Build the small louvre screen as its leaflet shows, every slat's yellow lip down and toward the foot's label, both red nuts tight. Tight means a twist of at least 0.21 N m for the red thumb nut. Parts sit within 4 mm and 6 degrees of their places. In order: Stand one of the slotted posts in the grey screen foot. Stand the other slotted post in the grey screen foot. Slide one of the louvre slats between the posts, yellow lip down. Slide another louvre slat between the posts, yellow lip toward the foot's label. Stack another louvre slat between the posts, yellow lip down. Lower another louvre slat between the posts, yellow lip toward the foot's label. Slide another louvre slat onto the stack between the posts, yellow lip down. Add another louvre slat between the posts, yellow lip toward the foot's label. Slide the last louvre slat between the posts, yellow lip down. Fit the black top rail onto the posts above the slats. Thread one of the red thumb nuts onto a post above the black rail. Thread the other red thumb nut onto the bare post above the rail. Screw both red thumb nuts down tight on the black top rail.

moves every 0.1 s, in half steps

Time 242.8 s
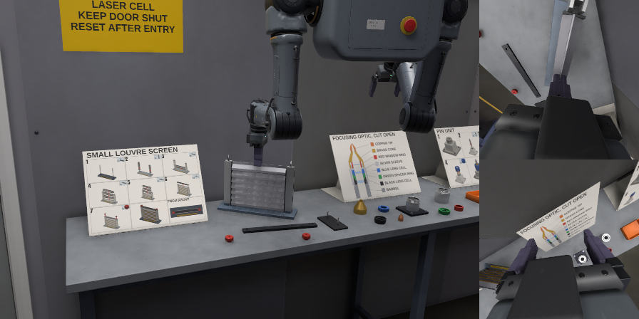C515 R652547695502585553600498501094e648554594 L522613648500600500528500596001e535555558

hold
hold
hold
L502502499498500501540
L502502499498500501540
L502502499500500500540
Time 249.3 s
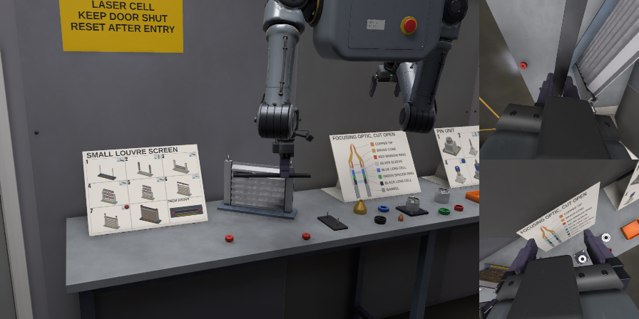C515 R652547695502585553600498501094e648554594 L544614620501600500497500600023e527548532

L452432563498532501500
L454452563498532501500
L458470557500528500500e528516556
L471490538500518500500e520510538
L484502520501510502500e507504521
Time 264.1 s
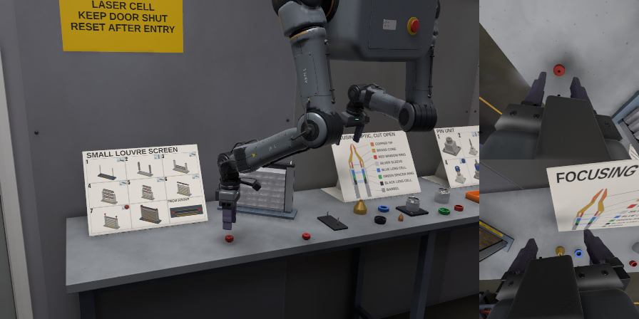C515 R615597684490597523589498546094e644552586 L496646579500600500522500598050e555551523

L500536502
L498548502
L498552502
L498542500
L500528500
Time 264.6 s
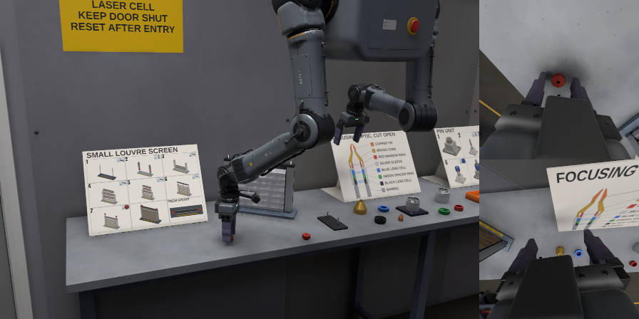C515 R615596684490597523589498546094e644552586 L496657579500600500522500598050e550553527

L500514500
hold
hold
hold
L502500498500500500464
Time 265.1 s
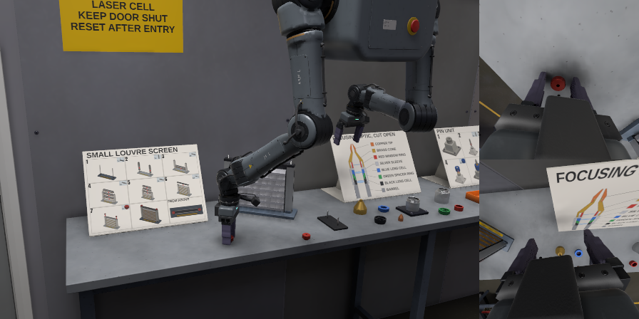C515 R615597684490597523589498546094e644552586 L496660579500600500522500598050e549553528

hold
L500500500
hold
hold
hold
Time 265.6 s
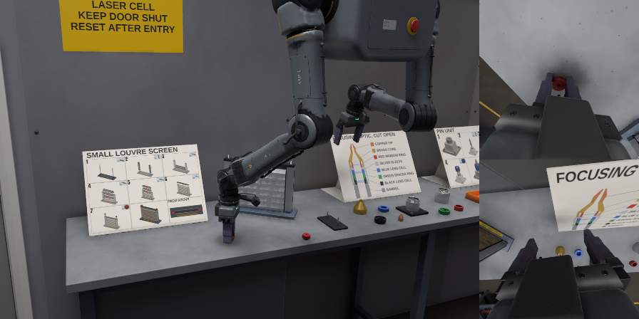C515 R615597685490597523589498546094e644552586 L496660579500600500522500598028e550553528

hold
hold
L500496500
L500480502500498500500
L500462508500494500500
L499452528500482500500
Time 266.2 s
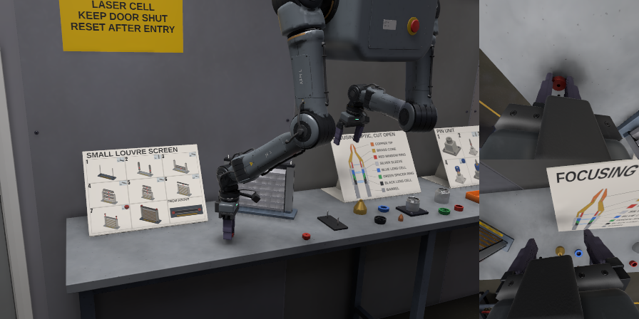C515 R615597684490597523589498546094e644552586 L496655580500600500520500598027e551553527

L499448546500470500500
L497448558500464500500
L499452560498462500500
L499454558498462500500
L497454558500464500500
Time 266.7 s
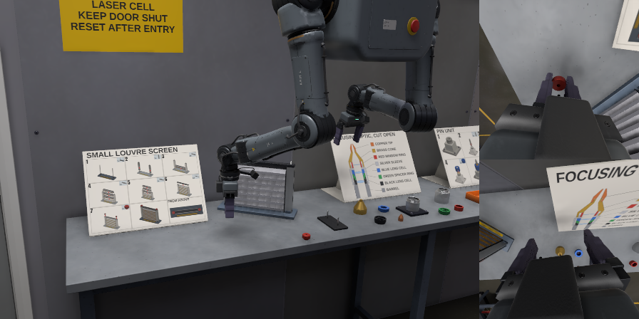C515 R615596685490597523589498546094e644552586 L495642595500600500487500599027e552553533

L497454558500464500500
L497454558500462500500
L497454560500462500500
L499454560500462500500
L499454558500462500500
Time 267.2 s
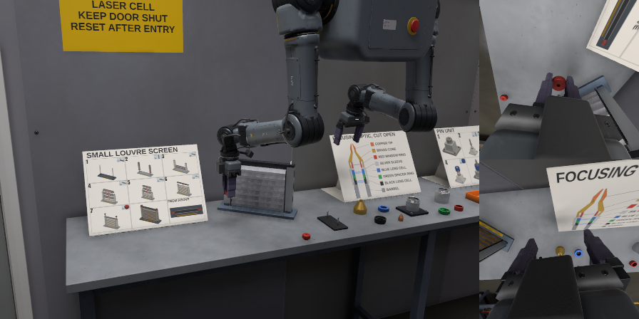C515 R615597684490597523589498546094e644552586 L495630609500600500456500590027e545555541

L497454558500464500500
L497454558500464500500
L497454558500462500500
L499454558500462500500
L499454558500462500500
